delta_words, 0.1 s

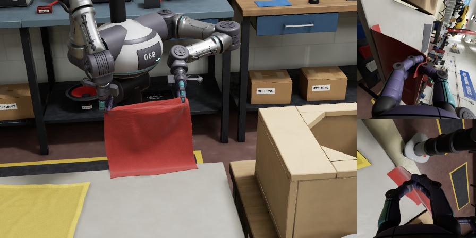R -223 672 1320, -4 94 34, 30 -31 90, 0, tips 0 -4 95, 8 -2 95, -8 -1 96. L -3 675 1358, 7 45 -89, 3 -89 -45, 0, tips 0 3 93, 8 5 94, -8 4 94. Camera 1760, -1 47 88, 100 2 0

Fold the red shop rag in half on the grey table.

R left 1 up 45 away 12 tipaway 4 cw 4 tipleft 1 open 1t500528474i500479483m500476481 L right 1 up 45 away 6 tipaway 2 ccw 1t500476478i500519483m500520483
